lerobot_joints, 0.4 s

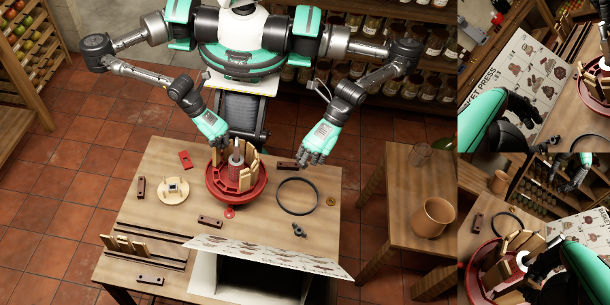R joints 94 47 -84 120 92 -58 2, 387 -5 228, -1 0 -100, 31 95 0, 3, tips 15 38 124, 23 56 125, 6 57 125, -10 43 56, -22 42 51. L joints 101 87 -83 124 94 -65 7, 424 271 275, 1 0 -100, -85 52 -1, 25, tips 15 -27 125, 24 -67 126, 6 -67 126, -10 -40 66, -22 -39 60. Torso joints 307. Base. Camera 1075 179 1146, -58 -12 -81, -21 98 0
{"right_j1.pos": 94.0, "right_j2.pos": 46.8, "right_j3.pos": -84.3, "right_j4.pos": 120.3, "right_j5.pos": 92.3, "right_j6.pos": -58.1, "right_j7.pos": 2.0, "right_grip.pos": 3, "right_thumb_x.pos": 15.1, "right_thumb_y.pos": 38.3, "right_thumb_z.pos": 124.1, "right_index_x.pos": 23.1, "right_index_y.pos": 56.5, "right_index_z.pos": 125.2, "right_middle_x.pos": 6.5, "right_middle_y.pos": 56.8, "right_middle_z.pos": 125.0, "right_ring_x.pos": -10.0, "right_ring_y.pos": 43.3, "right_ring_z.pos": 55.7, "right_little_x.pos": -21.8, "right_little_y.pos": 41.8, "right_little_z.pos": 50.9, "left_j1.pos": 101.5, "left_j2.pos": 87.4, "left_j3.pos": -83.2, "left_j4.pos": 124.3, "left_j5.pos": 94.3, "left_j6.pos": -64.7, "left_j7.pos": 6.8, "left_grip.pos": 26, "left_thumb_x.pos": 14.9, "left_thumb_y.pos": -26.6, "left_thumb_z.pos": 124.7, "left_index_x.pos": 23.9, "left_index_y.pos": -66.7, "left_index_z.pos": 125.7, "left_middle_x.pos": 6.5, "left_middle_y.pos": -67.3, "left_middle_z.pos": 125.7, "left_ring_x.pos": -9.6, "left_ring_y.pos": -40.3, "left_ring_z.pos": 66.0, "left_little_x.pos": -21.5, "left_little_y.pos": -38.7, "left_little_z.pos": 59.9, "t1.pos": 307.2, "forward.pos": 0.0, "left.pos": 0.0, "turn_left.pos": 0.0}

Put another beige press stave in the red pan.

{"right_j1.pos": 93.1, "right_j2.pos": 47.6, "right_j3.pos": -84.8, "right_j4.pos": 122.3, "right_j5.pos": 89.3, "right_j6.pos": -56.0, "right_j7.pos": 4.1, "right_grip.pos": 0, "right_thumb_x.pos": 16.3, "right_thumb_y.pos": 52.5, "right_thumb_z.pos": 119.1, "right_index_x.pos": 21.9, "right_index_y.pos": 49.5, "right_index_z.pos": 122.8, "right_middle_x.pos": 6.0, "right_middle_y.pos": 50.5, "right_middle_z.pos": 122.3, "right_ring_x.pos": -10.1, "right_ring_y.pos": 43.5, "right_ring_z.pos": 55.5, "right_little_x.pos": -21.3, "right_little_y.pos": 41.4, "right_little_z.pos": 51.7, "left_j1.pos": 101.5, "left_j2.pos": 87.5, "left_j3.pos": -83.2, "left_j4.pos": 124.3, "left_j5.pos": 94.3, "left_j6.pos": -64.7, "left_j7.pos": 6.8, "left_grip.pos": 27, "left_thumb_x.pos": 14.9, "left_thumb_y.pos": -26.7, "left_thumb_z.pos": 124.7, "left_index_x.pos": 23.9, "left_index_y.pos": -65.9, "left_index_z.pos": 125.7, "left_middle_x.pos": 6.5, "left_middle_y.pos": -67.4, "left_middle_z.pos": 125.6, "left_ring_x.pos": -9.7, "left_ring_y.pos": -40.5, "left_ring_z.pos": 65.9, "left_little_x.pos": -21.3, "left_little_y.pos": -38.6, "left_little_z.pos": 59.9, "t1.pos": 307.2, "forward.pos": 0.2, "left.pos": 0.0, "turn_left.pos": 0.0}
